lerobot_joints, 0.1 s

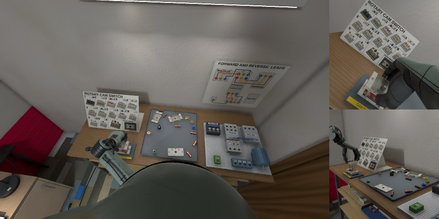R joints -61 4 100 -30 -82 54, 397 387 106, 0 -1 -100, 100 9 -1, 51, tips 19 22 149, 27 92 150, 5 92 150, -16 86 145. Torso joints 844. Base. Camera 103 15 953, 60 13 -79, 21 -98 0
{"j1.pos": -61.1, "j2.pos": 4.3, "j3.pos": 99.5, "j4.pos": -30.1, "j5.pos": -82.5, "j6.pos": 54.0, "grip.pos": 44, "thumb_x.pos": 19.5, "thumb_y.pos": 21.6, "thumb_z.pos": 148.6, "index_x.pos": 27.0, "index_y.pos": 91.7, "index_z.pos": 149.9, "middle_x.pos": 5.3, "middle_y.pos": 91.8, "middle_z.pos": 149.9, "ring_x.pos": -15.8, "ring_y.pos": 86.3, "ring_z.pos": 145.5, "t1.pos": 843.8, "forward.pos": 0.0, "left.pos": 0.0, "turn_left.pos": 0.0}

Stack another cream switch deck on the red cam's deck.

{"j1.pos": -61.0, "j2.pos": 4.0, "j3.pos": 97.5, "j4.pos": -30.2, "j5.pos": -80.4, "j6.pos": 55.1, "grip.pos": 32, "thumb_x.pos": 20.7, "thumb_y.pos": 35.9, "thumb_z.pos": 146.2, "index_x.pos": 26.9, "index_y.pos": 83.4, "index_z.pos": 148.8, "middle_x.pos": 5.5, "middle_y.pos": 85.7, "middle_z.pos": 148.7, "ring_x.pos": -15.8, "ring_y.pos": 86.1, "ring_z.pos": 145.5, "t1.pos": 843.7, "forward.pos": 0.0, "left.pos": 0.0, "turn_left.pos": 0.0}
